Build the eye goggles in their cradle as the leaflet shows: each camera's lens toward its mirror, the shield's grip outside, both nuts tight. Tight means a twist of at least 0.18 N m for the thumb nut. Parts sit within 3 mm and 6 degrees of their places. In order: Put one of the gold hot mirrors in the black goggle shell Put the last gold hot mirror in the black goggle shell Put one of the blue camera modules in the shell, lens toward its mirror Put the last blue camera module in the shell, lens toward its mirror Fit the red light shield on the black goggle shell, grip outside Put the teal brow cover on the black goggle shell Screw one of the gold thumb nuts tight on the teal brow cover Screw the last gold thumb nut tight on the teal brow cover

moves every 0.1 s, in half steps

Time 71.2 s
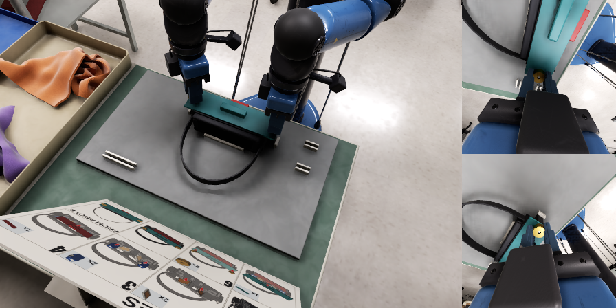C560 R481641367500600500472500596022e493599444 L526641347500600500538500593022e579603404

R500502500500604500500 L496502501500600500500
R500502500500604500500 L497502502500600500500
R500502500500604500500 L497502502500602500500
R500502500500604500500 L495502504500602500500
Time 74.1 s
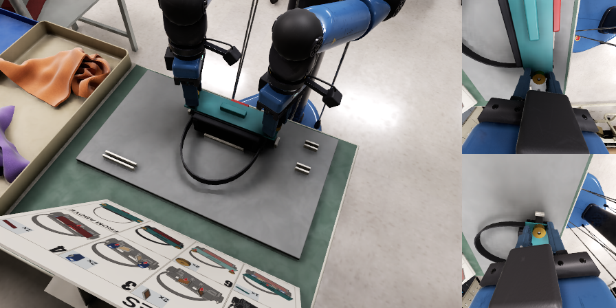C560 R481642367500600500499500600034e493599444 L526642347500600499555500583034e579603404

R500498500500392500500 L500498500500392500500
R500498500500392500500 L500500500500392500500
R500500500500392500500 L500500500500392500500
R500500500500392500500 L500500500501392502500
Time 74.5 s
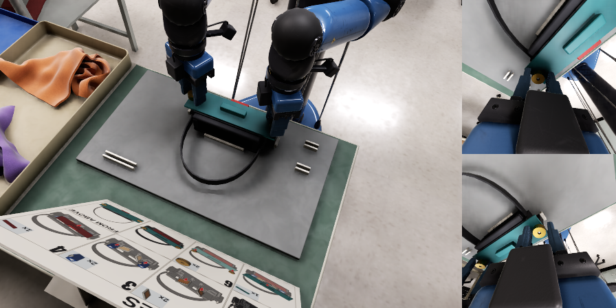C560 R481642367500600500425500567034e493599444 L526642347500600500476501597034e579603404

R500500500500392500500 L500500500500392503500
R500498500500390500500 L500500500500392500500
R501498502500392500500 L500498500500392500500
R500500500500392500500 L500498500500392500500
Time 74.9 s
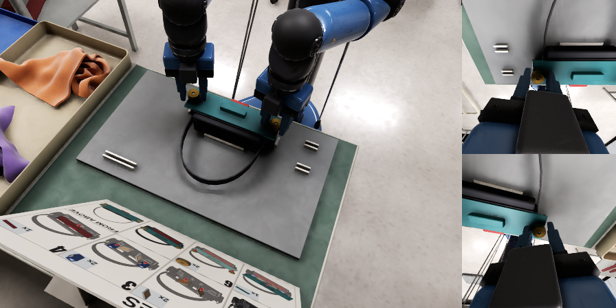C560 R481642367500600500401500490034e493599444 L526641347500600499412500548034e579603404

R500500500500392500500 L501500502500392500500
R500498500500392500500 L500500500500392500500
R500500500500392500500 L500500500498392501500
R500500500499392498500 L500498500498392501500
